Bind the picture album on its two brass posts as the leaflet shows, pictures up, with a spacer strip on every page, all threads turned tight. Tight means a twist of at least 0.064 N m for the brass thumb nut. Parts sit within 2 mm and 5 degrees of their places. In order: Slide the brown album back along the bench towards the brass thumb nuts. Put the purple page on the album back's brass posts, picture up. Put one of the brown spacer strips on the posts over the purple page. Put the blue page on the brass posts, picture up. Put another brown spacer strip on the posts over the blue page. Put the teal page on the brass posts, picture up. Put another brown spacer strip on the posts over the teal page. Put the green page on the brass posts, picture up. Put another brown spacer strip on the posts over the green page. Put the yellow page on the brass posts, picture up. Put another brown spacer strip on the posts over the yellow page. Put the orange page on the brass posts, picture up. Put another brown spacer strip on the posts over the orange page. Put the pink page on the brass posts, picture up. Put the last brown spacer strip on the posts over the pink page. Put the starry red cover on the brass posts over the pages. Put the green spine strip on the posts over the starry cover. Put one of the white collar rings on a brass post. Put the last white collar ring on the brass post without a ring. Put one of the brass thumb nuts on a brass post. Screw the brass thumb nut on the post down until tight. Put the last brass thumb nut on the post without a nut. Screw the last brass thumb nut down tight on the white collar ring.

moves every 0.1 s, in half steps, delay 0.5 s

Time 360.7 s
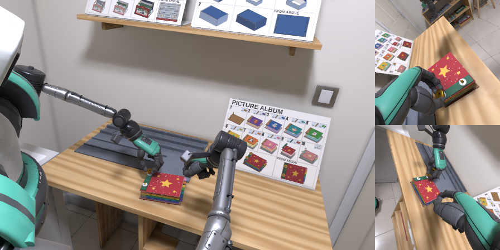C527 R516627404500600500461500592000t535582594i529612620m506539571r490536569l475536567e507595304 L474653449502600498401503516015t515468624i524437625m506438624r490458556l478458551e370578460

R485556506517488491500
R478580511524482486500
R475598511529480485500
R474604513532478484500
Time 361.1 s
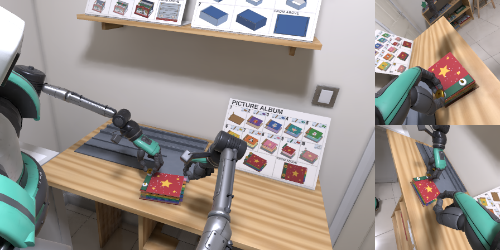C527 R516627404500600500461500592000t533579594i529610621m506540564r490537559l478537555e507595304 L474653449502600498401503516015t515468624i524437625m506438624r490458556l478458551e370578460

R474604513532478484500
R475598511529480485500
R479578509524484486500
R487552507517490491500
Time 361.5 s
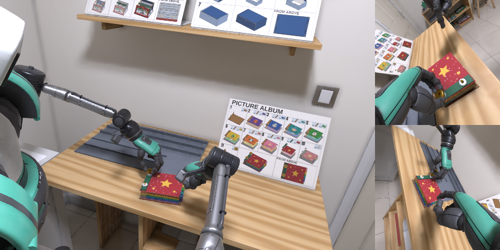C527 R514638406506599511453493588000t533578594i529610621m506540564r490537559l478537554e504602301 L474653449502600498401503516015t515468624i524437625m506438624r490458556l478458551e370578460

R495526504509494496500
hold
hold
hold
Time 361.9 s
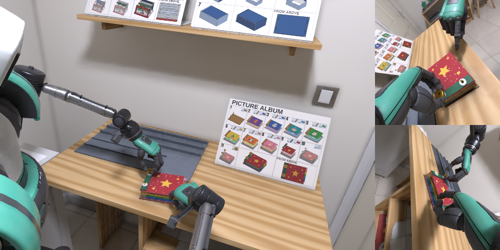C527 R509660410514593535439480577000t533578594i529610621m506540564r490537559l478537554e496615296 L474653449502600498401503516015t515468624i524437625m506438624r490458556l478458551e370578460

hold
R501502503 L500502500
R501504507
R502508513
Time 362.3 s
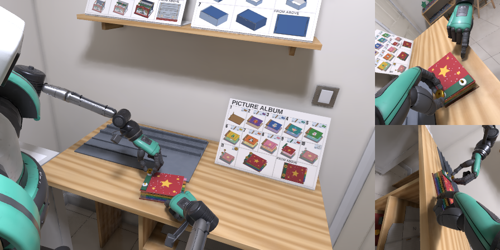C527 R508667411516589543434477572000t533578594i529610621m506540564r490537559l478537554e493619296 L474653449502600498401503516015t515468624i524437625m506438624r490458556l478458551e370578460

R502510517
R504508518
R503504515
R503502511
Ri500499501
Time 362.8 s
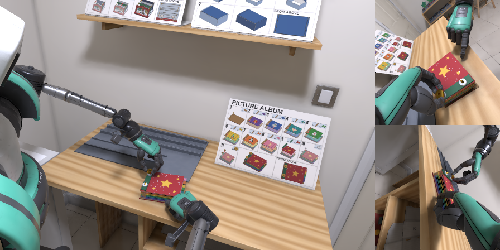C527 R508667412516589543434477572000t533578594i529610621m506540564r490537559l478537554e493619297 L474653449502600498401503516015t515468624i524437625m506438624r490458556l478458551e370578460

hold
R501502503
Ri499500500
hold
